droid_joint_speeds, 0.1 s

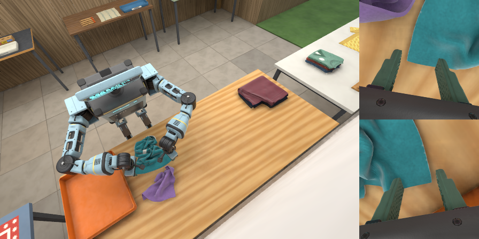R joints 113 33 -83 99 87 -93 5, 509 -135 844, -5 3 -100, 87 -49 -6, 47. L joints 121 24 -93 86 93 -87 -17, 549 102 844, -6 -1 -100, -98 -19 6, 49. Torso joints 345. Base. Camera 978 8 1874, -52 24 -82, 52 85 -8

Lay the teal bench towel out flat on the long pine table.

[0.04, 0.00, -0.11, -0.01, 0.01, 0.09, 0.00, 0.57, -0.03, 0.00, -0.01, -0.01, -0.03, 0.03, 0.00, 0.56, -0.008, 0.000, 0.000, 0.00]
